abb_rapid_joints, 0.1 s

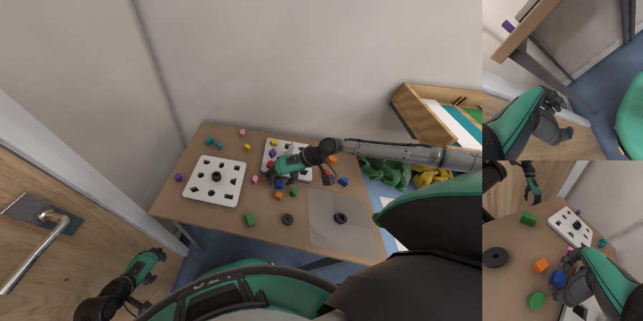R joints 43 82 -70 114 103 -37 -54, 363 -261 834, 0 0 -100, 39 92 0, 42, tips 15 18 124, 24 76 125, 6 76 125, -10 40 66, -22 39 60. L joints -36 32 -8 108 34 -27 -20, 245 238 644, 0 1 -100, -88 47 1, 40, tips 15 -19 125, 21 -74 125, 4 -74 125, -12 -75 122, -27 -77 109. Torso joints 303. Base. Camera 105 -22 1353, 60 -19 -78, -28 -96 2
T_ROB_R: MoveAbsJ [42.8,82.2,-70.2,113.7,102.7,-36.7,-53.6], vmax, fine, tool0;
T_ROB_R: g_MoveTo 42.5;
T_ROB_R: Set_thumb [15.0,18.3,124.1];
T_ROB_R: Set_index [23.7,75.8,125.4];
T_ROB_R: Set_middle [6.4,75.8,125.2];
T_ROB_R: Set_ring [-10.1,39.9,65.8];
T_ROB_R: Set_little [-21.6,38.9,59.6];
T_ROB_L: MoveAbsJ [-36.2,32.2,-7.5,108.0,34.2,-27.2,-20.4], vmax, fine, tool0;
T_ROB_L: g_MoveTo 40.2;
T_ROB_L: Set_thumb [14.8,-19.1,124.6];
T_ROB_L: Set_index [20.9,-74.3,125.3];
T_ROB_L: Set_middle [4.1,-74.3,125.1];
T_ROB_L: Set_ring [-12.4,-74.9,121.7];
T_ROB_L: Set_little [-27.4,-77.0,109.2];
Set_torso [303.2];
Set_base [0.0,0.0,0.0];

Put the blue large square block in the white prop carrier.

T_ROB_R: MoveAbsJ [42.6,82.0,-70.3,113.5,102.6,-36.4,-53.7], vmax, fine, tool0;
T_ROB_R: Set_thumb [15.4,18.2,124.3];
T_ROB_R: Set_index [23.6,76.0,125.5];
T_ROB_R: Set_middle [6.4,75.6,125.4];
T_ROB_R: Set_ring [-10.2,39.9,65.7];
T_ROB_R: Set_little [-21.3,38.8,59.6];
T_ROB_L: Set_thumb [15.4,-19.1,123.8];
T_ROB_L: Set_index [20.9,-74.7,125.3];
T_ROB_L: Set_middle [4.1,-74.9,124.8];
T_ROB_L: Set_ring [-12.4,-75.1,121.7];
T_ROB_L: Set_little [-27.5,-76.9,109.3];
